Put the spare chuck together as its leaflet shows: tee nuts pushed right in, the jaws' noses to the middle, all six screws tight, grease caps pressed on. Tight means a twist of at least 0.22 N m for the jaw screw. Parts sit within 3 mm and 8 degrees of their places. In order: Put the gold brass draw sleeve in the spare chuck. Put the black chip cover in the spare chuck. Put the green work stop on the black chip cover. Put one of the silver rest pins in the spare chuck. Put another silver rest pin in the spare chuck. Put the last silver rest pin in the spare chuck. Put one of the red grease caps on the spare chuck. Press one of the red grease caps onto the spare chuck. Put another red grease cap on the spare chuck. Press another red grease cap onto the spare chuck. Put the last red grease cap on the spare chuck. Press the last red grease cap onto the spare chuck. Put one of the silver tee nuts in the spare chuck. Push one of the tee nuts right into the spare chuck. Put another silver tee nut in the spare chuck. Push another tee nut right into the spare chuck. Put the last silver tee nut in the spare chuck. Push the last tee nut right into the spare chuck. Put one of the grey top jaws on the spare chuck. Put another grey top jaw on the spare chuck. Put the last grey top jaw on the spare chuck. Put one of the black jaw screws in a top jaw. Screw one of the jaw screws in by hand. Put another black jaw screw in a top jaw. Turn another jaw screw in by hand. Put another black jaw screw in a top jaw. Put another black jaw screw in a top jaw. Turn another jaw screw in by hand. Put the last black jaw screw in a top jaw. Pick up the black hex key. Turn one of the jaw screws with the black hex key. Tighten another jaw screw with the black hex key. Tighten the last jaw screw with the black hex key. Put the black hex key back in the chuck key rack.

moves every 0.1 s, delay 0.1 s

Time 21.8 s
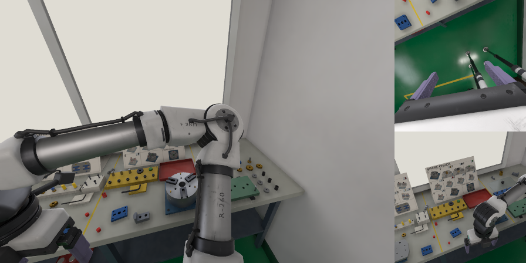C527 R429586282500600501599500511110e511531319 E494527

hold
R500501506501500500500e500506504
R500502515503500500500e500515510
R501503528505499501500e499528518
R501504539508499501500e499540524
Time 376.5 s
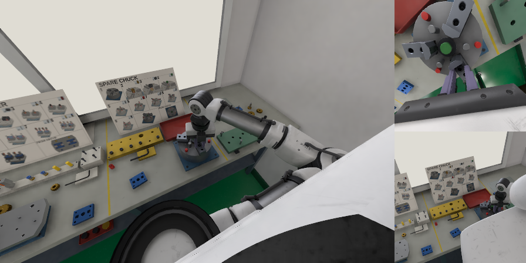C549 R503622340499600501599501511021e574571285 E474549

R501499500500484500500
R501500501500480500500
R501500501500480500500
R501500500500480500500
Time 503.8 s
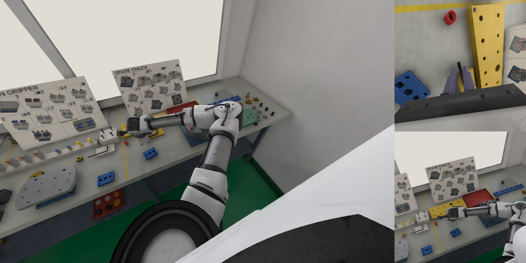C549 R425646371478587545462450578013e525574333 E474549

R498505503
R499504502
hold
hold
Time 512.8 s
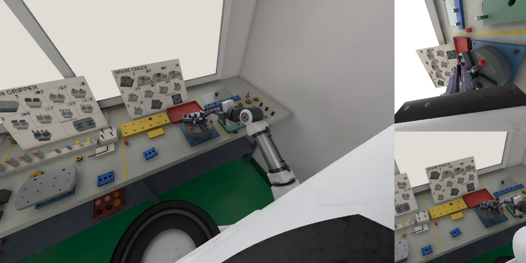C549 R522611389450550571530587460007e572614266 E474549

R495502504500489500500
R497502502500493500500
R499500501
hold
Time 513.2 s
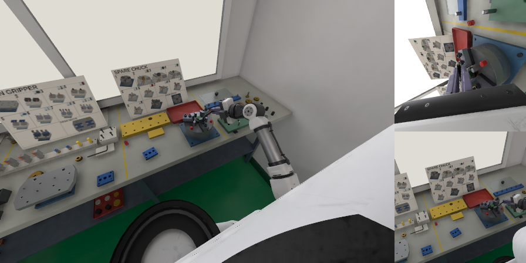C549 R521612390441550564534587464007e571614269 E474549

hold
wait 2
R500501500
hold
R501501500
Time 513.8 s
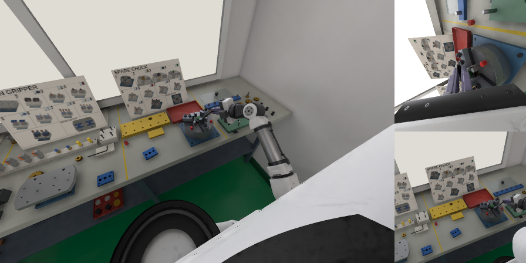C549 R521612390441550564534587464007e571614269 E474549

hold
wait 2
R500501500
hold
R500501500
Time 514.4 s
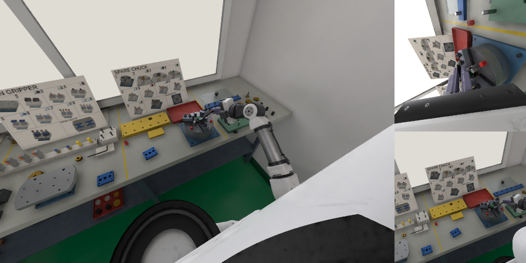C549 R521613390441550564534587464007e571615269 E474549

R500502500
hold
R500502500
hold
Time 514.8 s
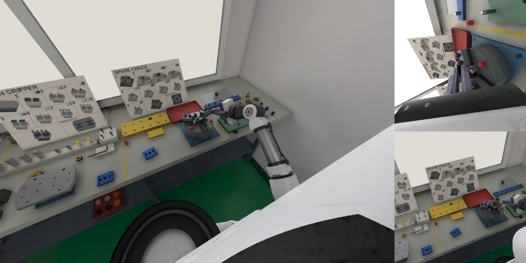C549 R521613390441550564534587464007e571615269 E474549

R500501500
hold
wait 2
R501501500
R501502500
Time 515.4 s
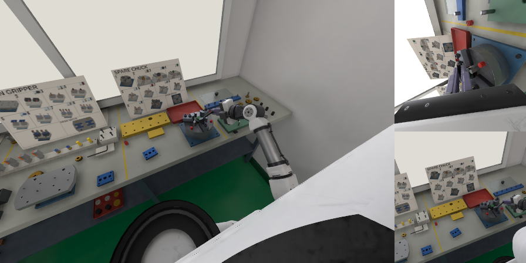C549 R521614390441550564534587464007e571615269 E474549

hold
R500502500
hold
hold
hold
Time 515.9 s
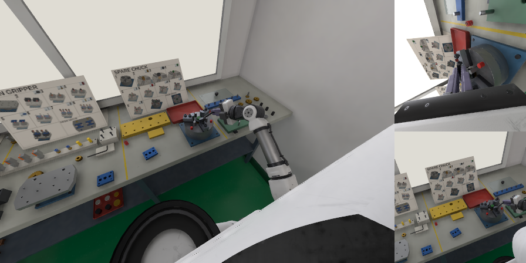C549 R521614390441550564534587464007e570616269 E474549

hold
R500501499
hold
R501502500499499501500
R501501500498499502500
R501501500
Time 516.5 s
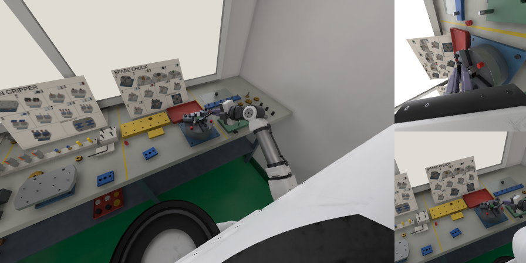C549 R521615390440550563533587463007e570616269 E474549

Re502496500
R500501500499500500500
hold
hold
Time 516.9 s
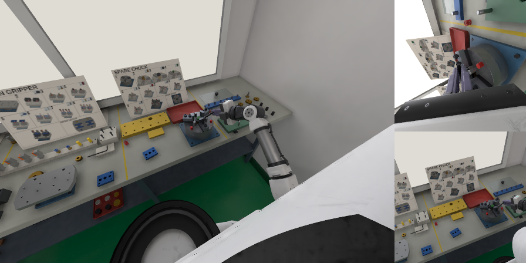C549 R521615390440550563533587462007e571615269 E474549

R500500500500500500514
R500499500500500500506
hold
R500500500
hold
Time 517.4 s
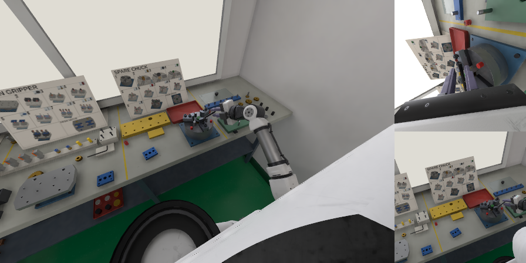C549 R521615390440550563533587462021e571615269 E474549

hold
hold
hold
hold
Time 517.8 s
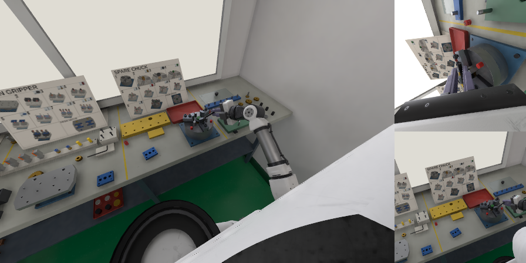C549 R521615390440550563533587462013e571615269 E474549

hold
hold
hold
hold
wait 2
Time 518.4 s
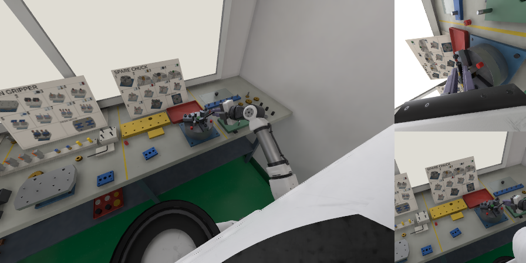C549 R521615390440550563533587462013e571615269 E474549

hold
hold
hold
hold
hold
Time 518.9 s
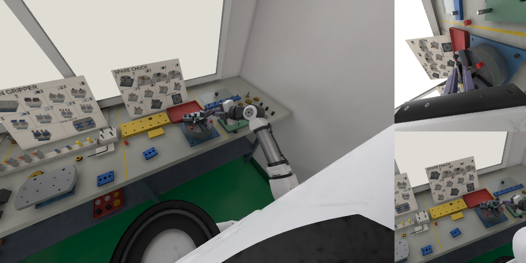C549 R521615390440550563533587462013e571615269 E474549

hold
hold
hold
hold
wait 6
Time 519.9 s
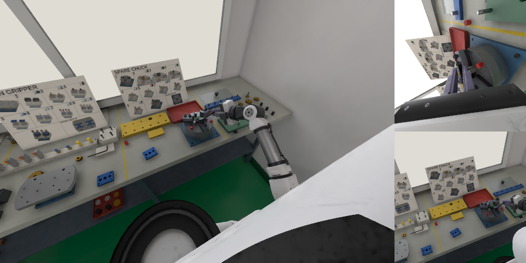C549 R521615390440550563533587462013e571615269 E474549

hold
hold
hold
hold
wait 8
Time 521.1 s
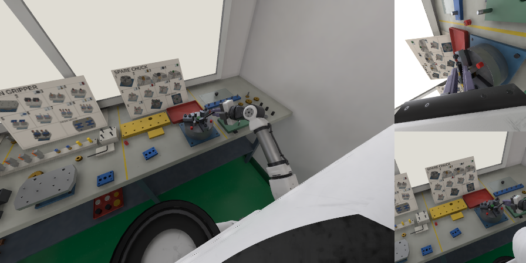C549 R521615390440550563533587462013e571615269 E474549

hold
hold
hold
R500500500500500500508
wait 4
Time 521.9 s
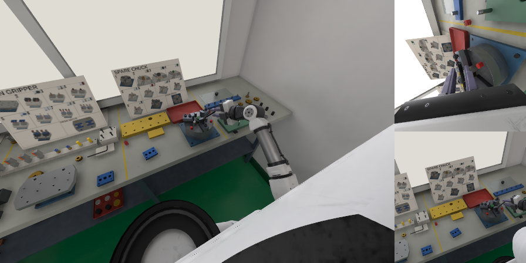C549 R521615390440550563533587462021e571615269 E474549

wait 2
R503498498
R505496495
R506493492
R505491491
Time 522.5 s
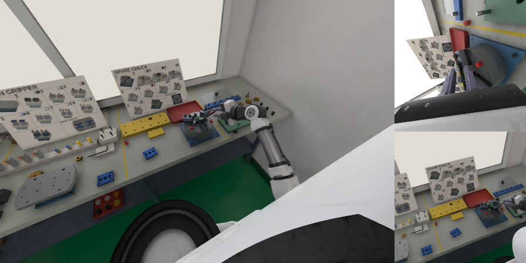C549 R523613388440550563533587462021e571615267 E474549

R503492492496499496500
R501494493491499492500
R498495493489499490500
R495495493489499490500e509463512
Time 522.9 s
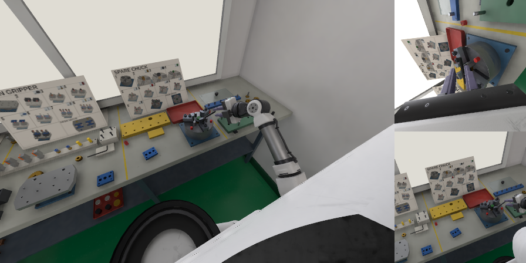C549 R524611385445561557540579454021e574606269 E474549

R495494494488499490500
R496493494488500490500
R495493494488500489500
R494493494489499489500
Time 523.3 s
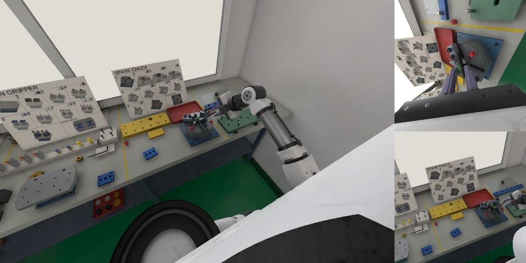C549 R521609382455578544551563442021e577592276 E474549

R494495494489499490500
R493498494488499490500
R492500495488499490500
R490501496489499490500e491471522
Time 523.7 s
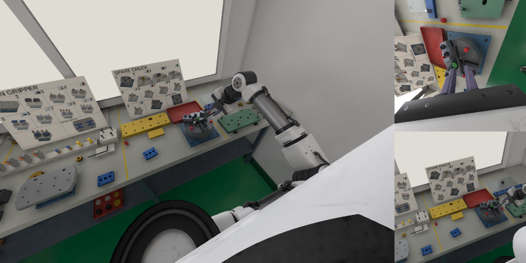C549 R519607380467590530560544434021e575580284 E474549

R489503496489499489500
R489504496488499489500
R489507496488499490500
R489504498489499490500
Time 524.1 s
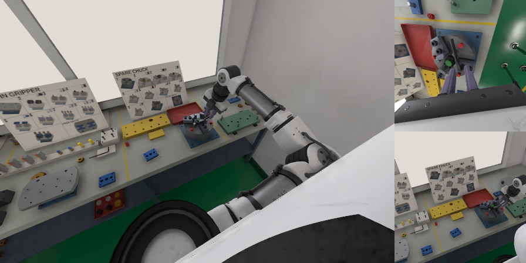C549 R514612378481597513566523429021e570572294 E474549

R489503497489499489500
R489503496489500490500
R492503497492500493500
R496501499495500496500
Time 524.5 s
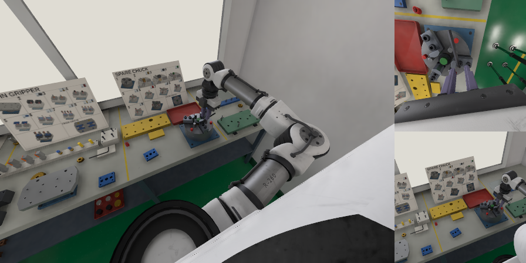C549 R510613377494600498569502427021e563567304 E474549

R498500499497500498500
R499500499499500499500
hold
hold
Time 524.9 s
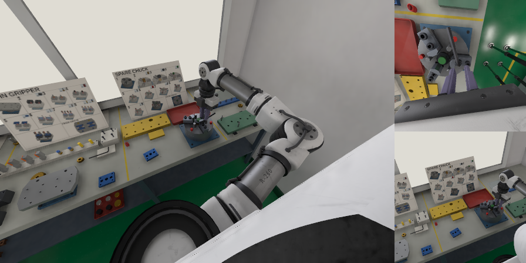C549 R509613377496600496569500427021e562566305 E474549

R499503502500500500497
R498506502
R498509501500500500507
R500511500
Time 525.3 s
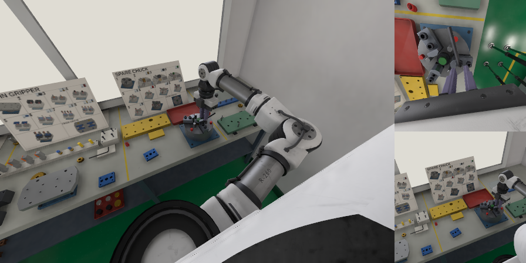C549 R509615377496600496569500427018e562567306 E474549

R500511500
R500509500
R499506500
R499504500
